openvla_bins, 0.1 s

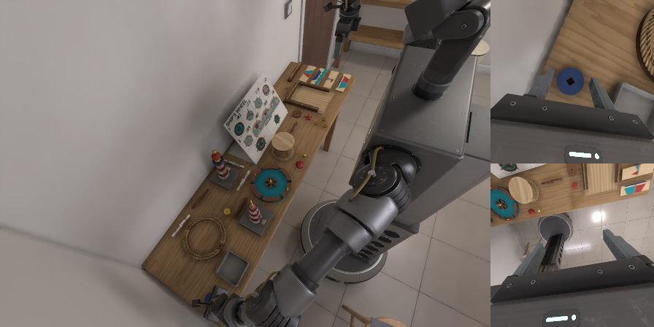R 388 -470 963, 14 53 84, 48 -78 41, 110. L -146 555 976, -38 34 86, 32 -83 46, 67. Base. Camera 1118, -14 -53 -84

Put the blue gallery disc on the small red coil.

128 128 128 128 128 128 255 128 129 130 128 128 128 156 128 128 128
